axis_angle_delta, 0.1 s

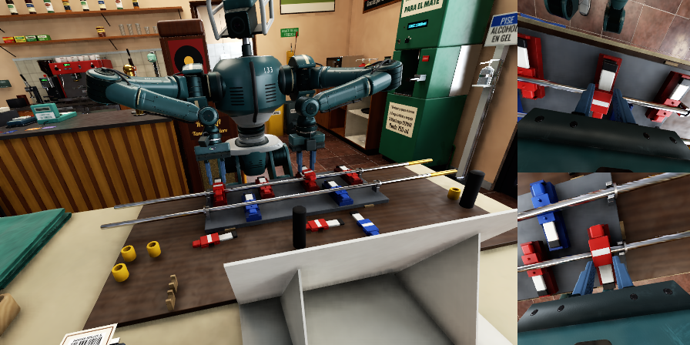R 329 -175 86, 28 0 -96, 1 -100 0, 33. L 330 134 86, 1 0 -100, 0 100 0, 33. Base. Camera 1054 -136 438, -90 13 -43, 17 98 -7

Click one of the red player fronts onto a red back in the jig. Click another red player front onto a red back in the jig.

right position: 0.0 -0.1 -0.8; gripper: 0.1
left position: 0.1 -0.1 -0.4; gripper: 0.1
base: 0.0 0.0 0.0
